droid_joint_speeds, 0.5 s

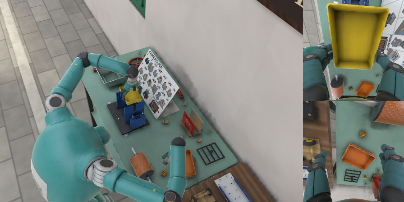R joints 76 90 -63 118 96 -83 -44, 401 -336 173, 1 0 -100, 0 100 0, 126, tips 0 -75 146, 12 74 147, -12 74 147. L joints 103 58 -77 98 -83 94 50, 487 176 231, 3 11 -99, 98 -21 0, 94, tips 0 58 146, 12 -53 147, -12 -53 147. Torso joints 467. Base. Camera -172 -766 1581, 42 47 -77, 78 -63 4

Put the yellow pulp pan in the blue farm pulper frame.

[0.00, 0.00, 0.00, 0.00, 0.00, 0.00, 0.00, 0.00, 0.000, 0.000, 0.000, 0.000, 0.000, 0.000, 0.000, 0.000, 0.000, -0.01, 0.02, -0.07, 0.02, -0.02, -0.06, 0.03, 0.38, 0.000, 0.000, 0.000, 0.000, 0.000, 0.000, 0.000, 0.000, 0.000, 0.000, 0.000, 0.000, 0.000]
